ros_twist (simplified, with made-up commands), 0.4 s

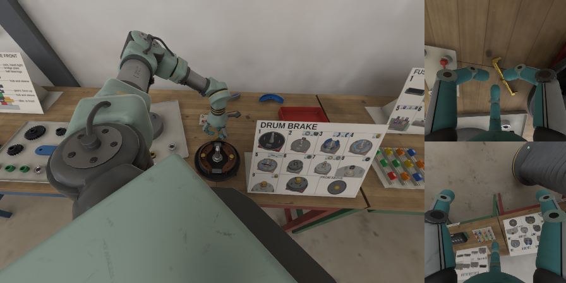R 363 -405 458, 0 0 -100, 0 100 0, 142, tips 0 -82 147, 71 41 147, -71 41 147. L 436 422 29, 0 0 -100, -7 -100 0, 26, tips 0 23 133, 17 -10 133, -17 -10 132. Base. Head 48 54. Camera 74 55 676, 39 44 -81, 74 -67 0

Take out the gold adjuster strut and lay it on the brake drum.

right_twist: {linear: {x: 0.000, y: 0.000, z: 0.000}, angular: {x: 0.00, y: 0.00, z: 0.00}}
right_gripper: {position: 0.142}
right_thumb: {thumb_x: 0.000, thumb_y: 0.000, thumb_z: 0.000}
right_index: {index_x: 0.000, index_y: 0.000, index_z: 0.000}
right_middle: {middle_x: 0.000, middle_y: 0.000, middle_z: 0.000}
left_twist: {linear: {x: -0.001, y: 0.000, z: -0.003}, angular: {x: 0.00, y: 0.00, z: 0.00}}
left_gripper: {position: 0.024}
left_thumb: {thumb_x: 0.000, thumb_y: -0.004, thumb_z: 0.003}
left_index: {index_x: 0.003, index_y: -0.003, index_z: 0.003}
left_middle: {middle_x: -0.003, middle_y: -0.003, middle_z: 0.003}
cmd_vel: {linear: {x: 0.000, y: 0.000}, angular: {z: 0.000}}
head: {pan: 0.00, tilt: 0.00}
